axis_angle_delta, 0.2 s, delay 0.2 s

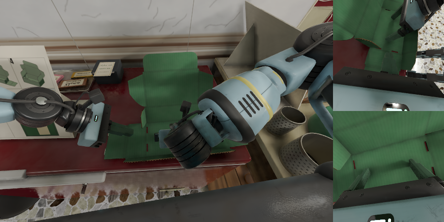R 410 -72 18, 53 -4 -85, -7 -100 0, 110. L 408 80 77, 3 -70 -72, -100 2 -6, 0. Base. Head -8 52. Camera 205 -10 425, 61 -9 -79, -14 -99 0

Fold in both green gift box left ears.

right position: 0.1 -0.2 -1.1; rotation: -0.11 0.76 -0.65 1.3; gripper: 11.0
left position: -7.0 1.3 0.7; rotation: -0.02 0.93 -0.38 12.5
base: 0.0 0.0 0.0
